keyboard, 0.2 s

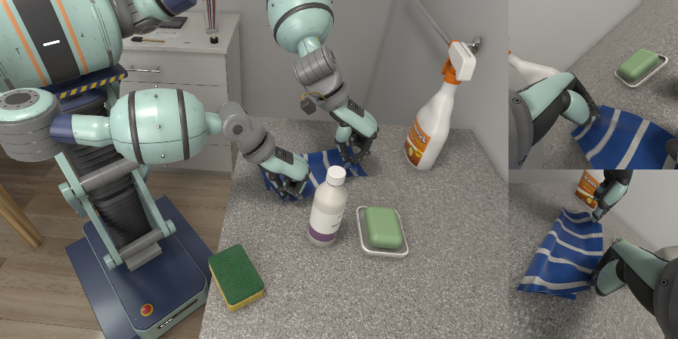R 71 517 463, 1 100 0, 100 -1 -5, 0, tips 15 41 123, 16 56 124, 7 45 63, -10 43 56. L 209 471 522, 0 100 1, -97 0 24, 0, tips 16 -41 123, 16 -55 124, 7 -45 62, -10 -43 56. Camera 531, 0 70 72, 100 0 0

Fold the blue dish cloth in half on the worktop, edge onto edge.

R> r7 w1
